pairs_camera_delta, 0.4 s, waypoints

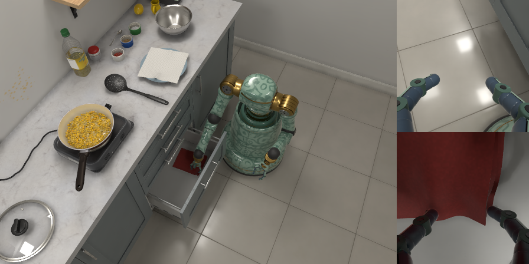R -19 257 2190, -13 69 72, 89 40 -22, 42, tips 0 -27 97, 0 26 97. L 336 251 1880, -47 77 43, -64 -63 43, 40, tips 0 25 97, 0 -25 97. Camera 2193, -3 -54 -84

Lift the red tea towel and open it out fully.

R: position x=+6 y=+2 z=-4 grip=+4 thumb thumb_x=+0 thumb_y=-2 thumb_z=+0 index index_x=+0 index_y=+2 index_z=+0 | L: position x=+0 y=+0 z=+0 grip=+1 thumb thumb_x=+0 thumb_y=+0 thumb_z=+0 index index_x=+0 index_y=+0 index_z=+0
